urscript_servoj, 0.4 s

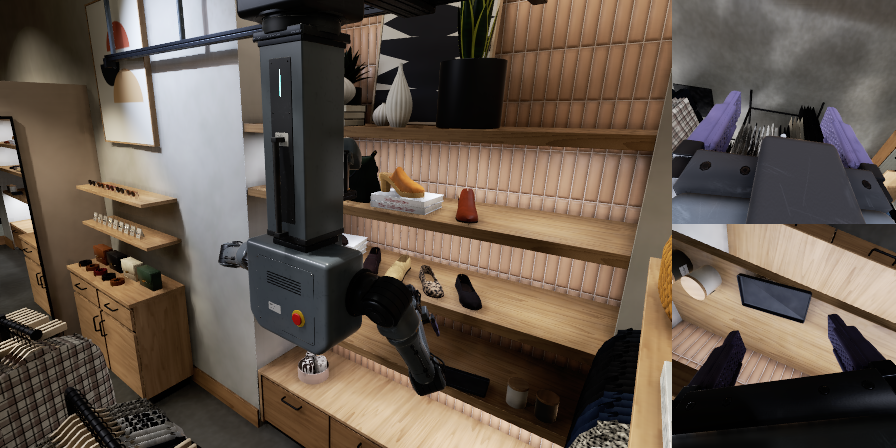R joints 26 11 -40 98 3 -101 5, 549 -108 283, 38 -22 -90, -41 83 -37, 94. L joints 40 71 -62 124 -81 -23 137, 314 341 242, 0 0 -100, 0 -100 0, 94. Torso joints 771. Base. Camera -749 -739 1131, 74 62 -27, 64 -76 0
servoj([0.4456, 0.1936, -0.7002, 1.7051, 0.0529, -1.7606, 0.0898]) # right
rq_move(0) # right
servoj([0.6984, 1.2464, -1.0799, 2.1670, -1.4158, -0.4014, 2.3929]) # left
rq_move(0) # left
set_torso([0.771])
set_base([0.000, 0.000, 0.0000])

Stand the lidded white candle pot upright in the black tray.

servoj([0.4698, 0.3670, -0.7870, 1.7967, -0.0434, -1.6927, 0.0290]) # right
servoj([0.6986, 1.2458, -1.0801, 2.1671, -1.4166, -0.4023, 2.3939]) # left
